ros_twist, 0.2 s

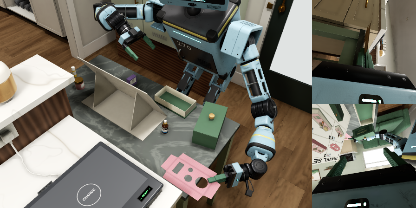R 411 -73 272, 0 88 -48, -100 0 0, 110. L 630 475 1, 83 -56 0, 0 0 100, 1. Base. Camera 1226 692 1022, -54 -46 -70, -65 76 0

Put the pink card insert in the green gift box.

right_twist: {linear: {x: 0.000, y: 0.000, z: 0.000}, angular: {x: 0.00, y: 0.00, z: 0.00}}
right_gripper: {position: 0.110}
left_twist: {linear: {x: -0.003, y: -0.003, z: 0.025}, angular: {x: 0.00, y: 0.00, z: 0.00}}
left_gripper: {position: 0.003}
cmd_vel: {linear: {x: 0.000, y: 0.000}, angular: {z: 0.00}}
